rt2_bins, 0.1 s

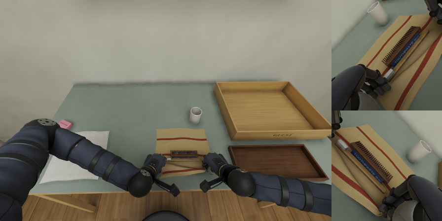R 347 -181 32, 2 1 -100, 97 23 2, 0, tips 14 53 119, 21 54 125, 2 55 125, -13 49 122, -28 51 109. L 342 25 31, 2 -1 -100, -95 32 -3, 44, tips 15 -17 124, 21 -76 125, 4 -76 125, -12 -76 122, -27 -79 109. Base. Head 0 49. Camera 128 0 674, 66 0 -75, 0 -100 0

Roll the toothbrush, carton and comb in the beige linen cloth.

0 128 128 128 128 128 128 255 128 128 128 128 128 128 128 128 128 128 128 128 128 128 128 128 128 126 128 128 128 139 128 128 128 128 128 128 128 128 128 128 128 128 128 128 128 128 128 128 128 128
